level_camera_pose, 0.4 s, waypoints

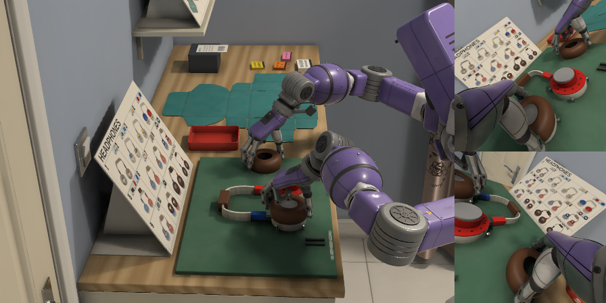R 78 954 1673, -2 100 -1, -92 -2 -40, 88, tips 15 -5 125, 23 98 126, 6 98 126, -11 44 55. L 124 934 1398, -2 100 1, 91 2 -42, 87, tips 15 4 124, 24 -99 126, 6 -99 125, -10 -43 56. Base. Camera 988, -1 48 87, 100 3 0
R519739668498600499408498460088t500500500i500500500m500500500r500500500 L531733599498600501591502458087t500500500i500500500m500500500r500500500 B500500500

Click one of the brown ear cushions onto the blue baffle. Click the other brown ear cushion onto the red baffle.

R519738668498600499408498460074t499513502i500492501m500492500 L531735599498600501591502458073t502482501i500507501m500510500
